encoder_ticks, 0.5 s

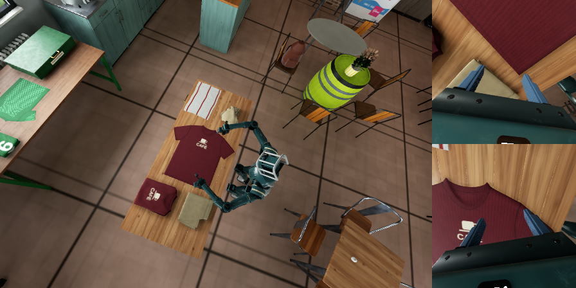R joints 96 40 -89 78 -95 97 -75, 563 -269 934, 9 -13 -99, -92 -38 -3, 83. L joints 105 49 -102 74 99 -92 -28, 545 350 935, 1 0 -100, -79 -62 -1, 82. Torso joints 304. Base. Camera 549 603 2724, 1 -37 -93, -91 -39 15
3145,2499,1034,2936,963,3149,1200,83,3238,2609,889,2888,3173,1005,1727,82,304,0,0,2048

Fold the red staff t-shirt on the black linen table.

3088,2486,1041,2850,984,3106,1267,80,3177,2602,899,2897,3148,1053,1507,79,304,0,0,2048
